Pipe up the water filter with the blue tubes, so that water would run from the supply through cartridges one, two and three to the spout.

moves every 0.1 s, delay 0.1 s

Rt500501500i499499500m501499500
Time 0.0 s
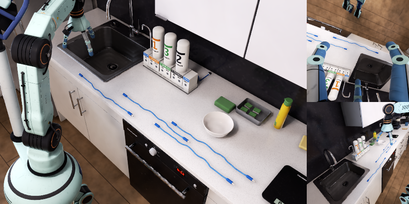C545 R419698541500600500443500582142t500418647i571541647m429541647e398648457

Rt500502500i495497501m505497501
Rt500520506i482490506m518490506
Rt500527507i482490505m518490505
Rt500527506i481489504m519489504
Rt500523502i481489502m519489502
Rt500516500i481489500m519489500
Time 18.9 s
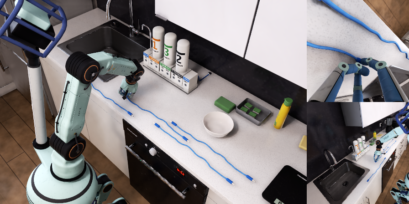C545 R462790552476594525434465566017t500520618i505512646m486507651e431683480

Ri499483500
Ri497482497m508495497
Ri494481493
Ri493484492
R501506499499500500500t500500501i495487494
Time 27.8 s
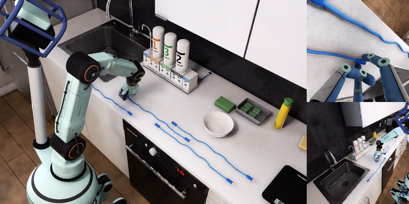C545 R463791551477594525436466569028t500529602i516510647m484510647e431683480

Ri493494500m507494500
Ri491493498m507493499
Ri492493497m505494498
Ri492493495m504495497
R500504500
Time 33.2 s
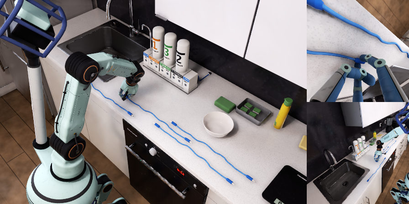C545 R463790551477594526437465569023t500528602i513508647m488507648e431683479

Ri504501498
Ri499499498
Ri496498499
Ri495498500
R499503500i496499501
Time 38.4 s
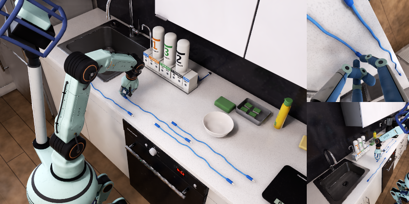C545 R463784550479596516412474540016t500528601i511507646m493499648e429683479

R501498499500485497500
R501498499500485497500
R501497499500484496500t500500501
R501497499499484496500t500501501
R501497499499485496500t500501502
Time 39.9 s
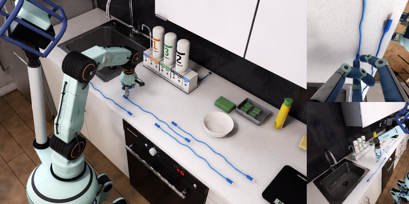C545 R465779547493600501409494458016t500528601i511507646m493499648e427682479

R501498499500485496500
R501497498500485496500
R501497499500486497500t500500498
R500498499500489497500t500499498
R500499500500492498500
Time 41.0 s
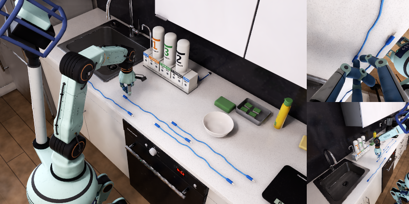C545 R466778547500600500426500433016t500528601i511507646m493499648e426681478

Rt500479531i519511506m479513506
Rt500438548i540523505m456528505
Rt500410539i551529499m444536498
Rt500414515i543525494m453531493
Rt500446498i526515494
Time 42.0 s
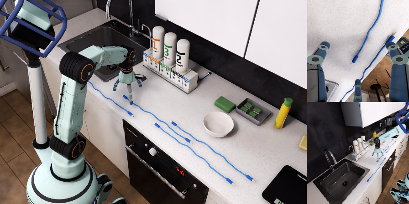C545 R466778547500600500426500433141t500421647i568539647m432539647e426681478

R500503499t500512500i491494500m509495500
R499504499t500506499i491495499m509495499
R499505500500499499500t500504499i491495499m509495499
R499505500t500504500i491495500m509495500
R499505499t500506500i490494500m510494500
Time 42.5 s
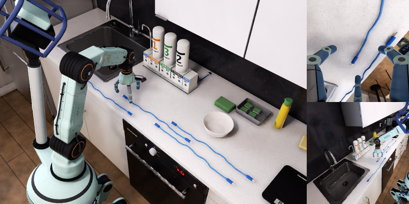C545 R466780546501600500426500432107t500436646i552530646m448530646e426681478

R500505499t500507500i489494500m511494500
R500506500500499500500t500508500i490494500m510494500
R499506500t500508500i490494497m510494497
R499506499t500508500i490494493m510494493
R500505498t500508500i490494490m510494490
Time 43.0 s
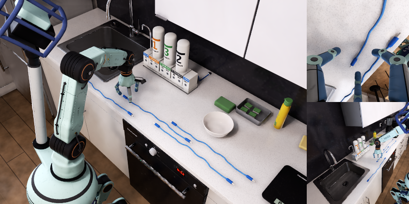C545 R465783546501600500427500432075t500447647i537521644m463521644e426682479

R500504499500499500500t500509500i489494489m511494489
R500503500t500512494i490494492m510494492
Rt500512491i491495496m510495496
Rt500512487i492495498m508495498
Rt500511491i495497499
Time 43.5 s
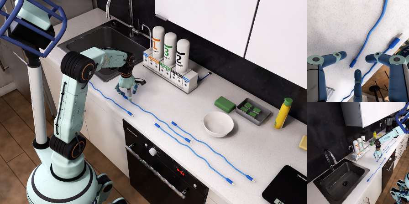C545 R465785546501600500428500431041t500465638i522513633m478513633e427682479

Rt500509495i495497500m504497500
Rt500507498m503498500
Rt500505499
Rt500505500
Rt500503500
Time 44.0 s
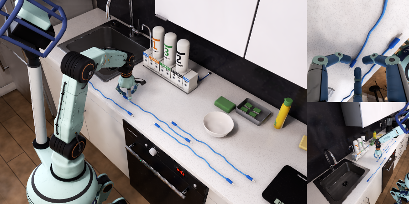C545 R465785546501600500428500431026t500476632i517510633m483510632e427682479

R500501500t500504499i496498498m503498498
R500502500t500501500i499499499m501500500
R500504500t500503499i496498498m505498498
R500506499t500501501i502501501m499501501
R500507499m498501501
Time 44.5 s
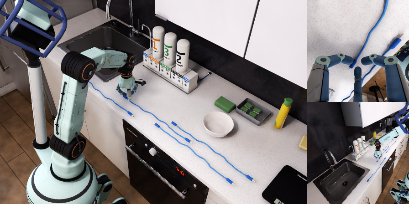C545 R465786546501600500428500431020t500480632i515508631m486508631e427682479

R500508499
R499509499
R499509498
R500508498
R501508499501500501500
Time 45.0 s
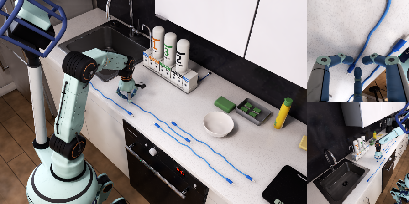C545 R465791545501600500428500431024t500480633i517510633m483510632e428683481

R501507499
R500505499
R500503500
hold
hold
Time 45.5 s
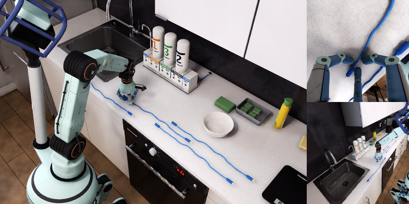C545 R465793545500600501428500431024t500480633i517510633m483510632e429683481

hold
R500501500
hold
R500501500
R500501500
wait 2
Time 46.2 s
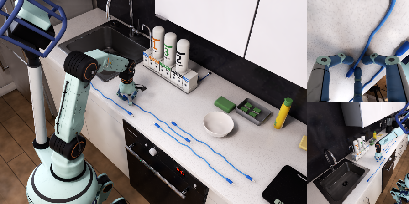C545 R465794545500600501428500431024t500480633i517510633m483510632e429683482

hold
Rt500506500i496498500m504498500
hold
Ri496497500m504497500
Rt500504500i495497500m504497500
Rt500504500m504497500
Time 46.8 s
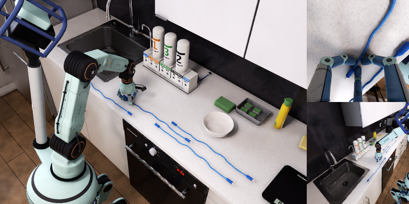C545 R465794545500600501428500431013t500486633i513507633m487507633e429683482

Rt500504500i495498500m505498500
Rt500505500i495497500m505498500
Rt500506499i495497499m506497499
Rt500501499i494496499m506496499
Rt500504497i496497497m504497497
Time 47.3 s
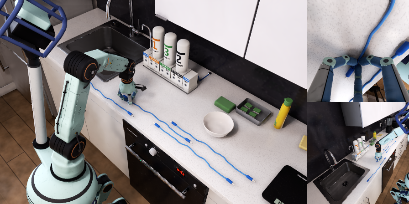C545 R465793545500600501428500431007t500489635i510506635m491506635e429683482

Rt500506496i493495495m506496495
hold
hold
Rm505496496
hold
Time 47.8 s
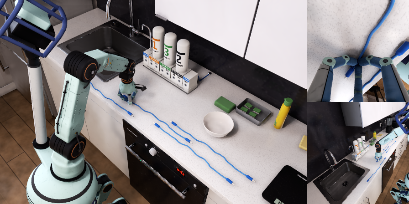C545 R465794545500600501428500431005t500489634i509506634m492506633e429683482

hold
hold
R500497500
R500493500
R500491500
R500491500
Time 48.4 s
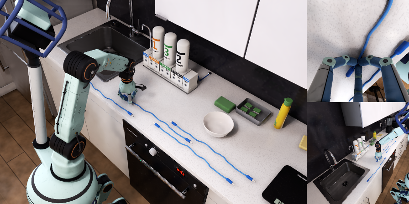C545 R465792545500600501428500431005t500489634i509506634m493506633e428683481

R500494500
hold
hold
hold
R500498500t500507495i492495494m506495495
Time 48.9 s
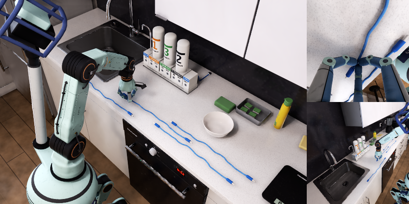C545 R465790545500600501428500431005t500489634i509506634m493506633e428682480

R500496500t500510493i488493490m510493491
R500495500t500513491i485491487m513491488
R500495500
R500495500
R500496500
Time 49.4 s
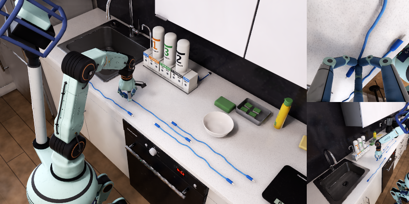C545 R465787545500600501428500431003t500490634i508506634m494506632e427682479

R499496500
R499495500
R500495500
R500496500
R500497500
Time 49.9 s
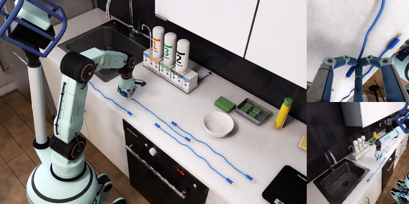C545 R465785545500600501428500431003t500490634i508506634m494506632e426681478

hold
hold
hold
hold
R500504500
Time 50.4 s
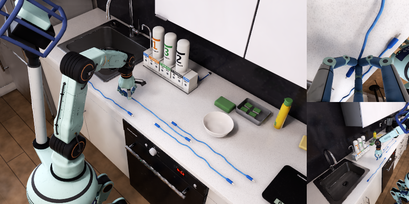C545 R465784545500600501428500431003t500490634i508506634m494506632e426681478

R500509500
R500512500
R500513500
R500512500
R501511500
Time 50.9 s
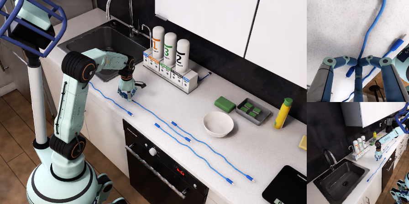C545 R465790545500600500428500431003t500490634i508506634m494506632e428682480

R500509500
R499506500
hold
R500501500
hold
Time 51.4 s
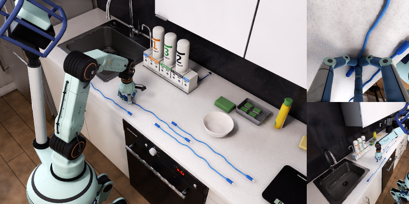C545 R465793545500600501428500431003t500490634i508506634m494506632e428683481

R500500500
hold
hold
Rt500507494i490494491m507494493
Rt500498497i500499496m497499498
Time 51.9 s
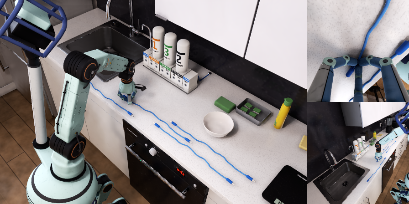C545 R465793545500600501428500431003t500490634i508506634m494506632e428683481

Rt500492499i507503499m490503500
Rt500491499i509504500m489504501
Rt500492500i509505501m489505502
Rt500497500i504502501m496502501
hold
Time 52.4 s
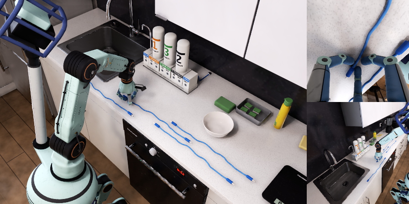C545 R465793545500600501428500431023t500480632i516509632m483510633e428683481

Rt500501500
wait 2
R502500498
R504500496
R505500495
R506500495
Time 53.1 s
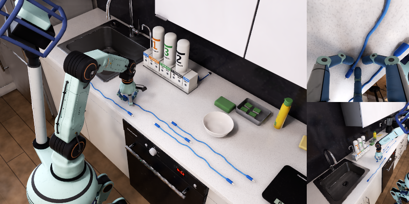C545 R466793543500600501428500431023t500481632i517510633m483510633e429683481

R505500496
R504500498
R502501499
hold
hold
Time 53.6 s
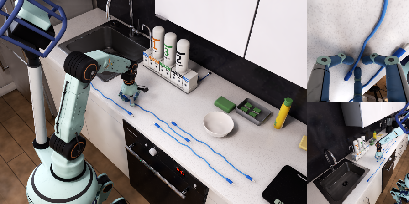C545 R468793542500600501428500431023t500481632i517510633m483510633e429683481

hold
Rt500505500i495497500m504498500
hold
Rm505498500
Rt500504501i495497500m505497500
Ri495497500m504497500
Rt500504500i495497500m504497500
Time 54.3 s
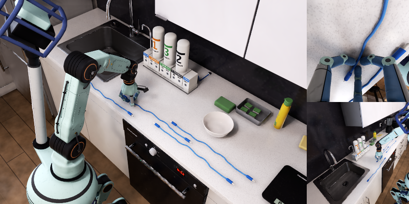C545 R468793542500600501428500431010t500487633i511506633m489507633e429683481

Rt500505500i495497500m505497500
Rt500506499i495497499m505497499
Rt500504499i496498499m505497499
Rt500501498i498499498
Rt500505497i494497496m505497496
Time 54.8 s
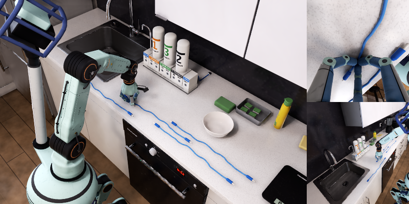C545 R468793542500600501428500431004t500489635i508505635m491505635e429683481

Rt500506495i492496494m507496494
Rt500507496
hold
R500501500
hold
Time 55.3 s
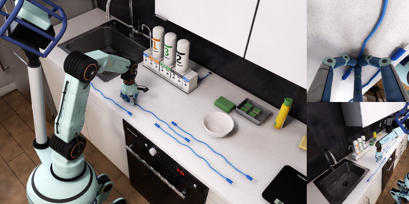C545 R468793542500600501428500431003t500489634i507505634m492505634e429683481

R500500500
R500496500
R500492499
R500490499
R500490499
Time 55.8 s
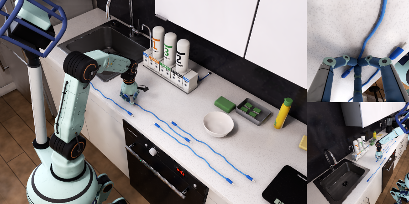C545 R468791542500600501428500431003t500490634i507505634m492505634e428682479

R500491500
R500493500
R500496500
hold
hold
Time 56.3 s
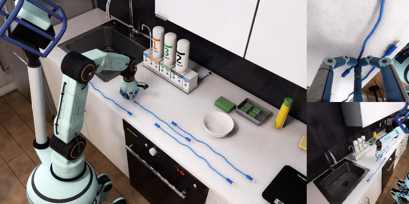C545 R468788542500600501428500431003t500490634i507505634m492505634e427682478

hold
hold
hold
R500500500500501500500
R501498502500503500500t500508494i490493492m510494492
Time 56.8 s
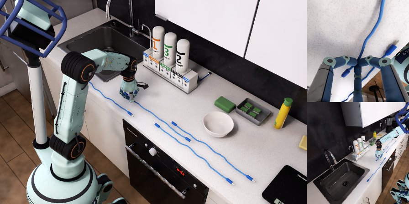C545 R468788542500600501427500431003t500490634i507505634m492505634e427682478

R501496505500505500500t500512492i486491488m514492488
R502494507500508500500t500512491i485490487m515491487
R503493509500510500500
R504491510501512500500t500512491
R505490511501514500500
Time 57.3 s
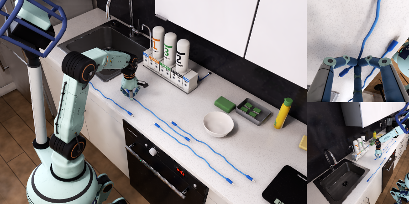C545 R469785545500600501419500442002t500490634i507505634m492504634e428682479

R505491511501514500500
R506492511500514500500
R506492512500514500500
R506494511501515500500
R507496511501514499500
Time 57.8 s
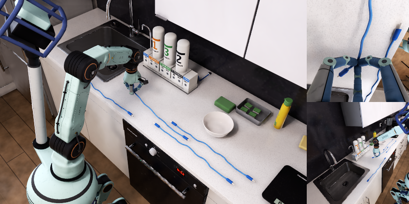C545 R472780551500600502406501465002t500490634i507505634m492504634e430684483

R508496511501514499500
R508498512501514500500
R508500511501514500500
R509500512501515500500
R508500512501514500500
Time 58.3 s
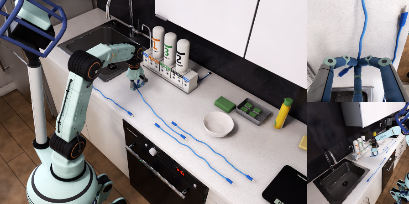C545 R477779557501600503400502492002t500490634i507505634m492504634e432686487

R508500512501514500500
R509501512500514500500
R510501513500514500500
R511500514501514500500
R511499513501514499500
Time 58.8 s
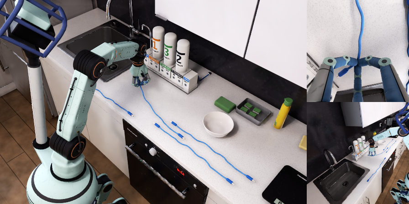C545 R482779564502600503402501518002t500490634i507505634m492504634e436690493

R510500513501515499500
R510501513501515500500
R510502513501514500500
R511503513501514500500
R511502513501514500500
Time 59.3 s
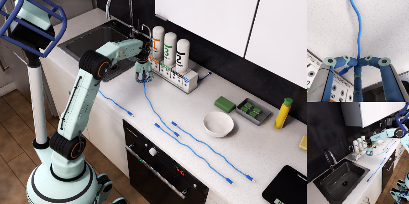C545 R487779571503600504410501544002t500490634i507505634m492504634e440695499

R512502512501513500500
R511502510501511499500
R508502508500509499500
R505501506500507500500
R503500504
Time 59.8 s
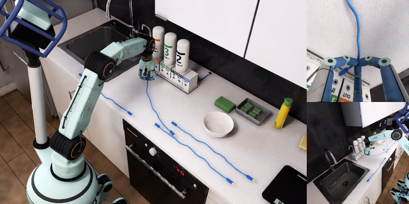C545 R493781577504600504422501562002t500490634i507505634m492504634e443700504

hold
hold
hold
hold
R501500500500499500500
